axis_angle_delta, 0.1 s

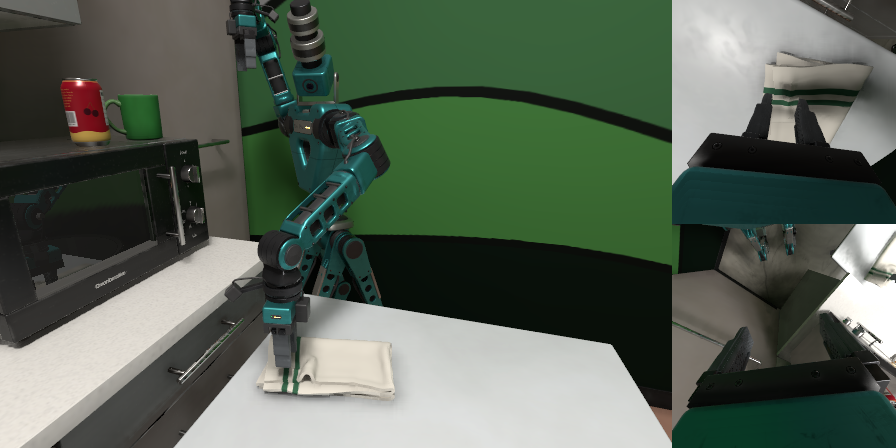R 281 34 1362, 0 0 -100, 0 100 0, 94. L 394 627 811, 0 0 -100, -56 -83 0, 34. Camera 573 1191 1259, -43 -85 -31, -89 45 0

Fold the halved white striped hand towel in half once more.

right position: 0.1 0.0 0.0
left position: 0.4 -0.3 -0.3; rotation: 0.95 0.09 0.31 0.1
